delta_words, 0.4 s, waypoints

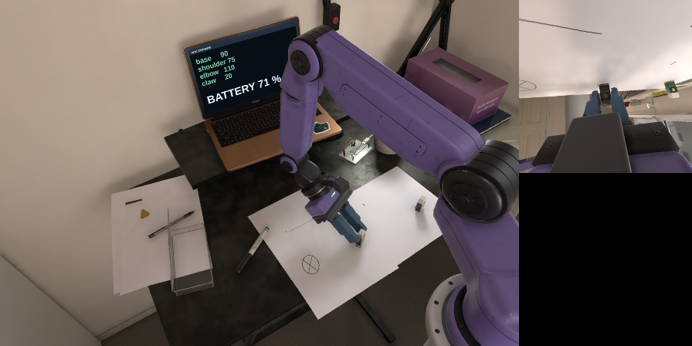R 149 706 465, 58 68 -45, 61 0 79, 22. Camera 737, -7 73 68, 100 9 0

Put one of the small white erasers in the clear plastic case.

R left 1 up 4 tipaway 0 close 9
